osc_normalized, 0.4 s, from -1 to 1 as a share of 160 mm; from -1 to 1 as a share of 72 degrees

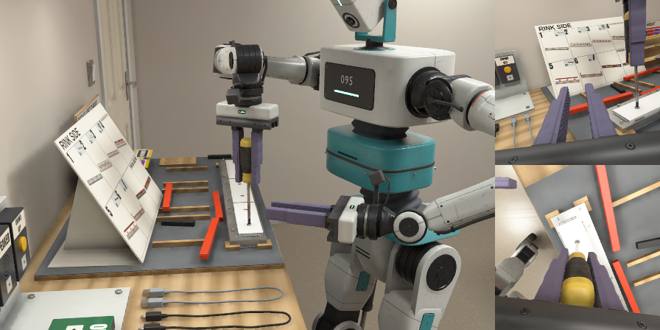R 448 57 152, 0 0 -100, 59 -81 0, 29. L 465 213 130, 69 -72 0, -72 -69 0, 24. Base. Camera 972 1128 531, -42 -86 -28, -90 44 -1

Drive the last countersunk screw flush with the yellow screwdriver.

[0.005, -0.018, -0.001, 0.003, 0.000, -0.555, 0.71, 0.000, 0.000, 0.000, 0.000, 0.000, 0.000, 0.63, 0.000, 0.000, 0.000]
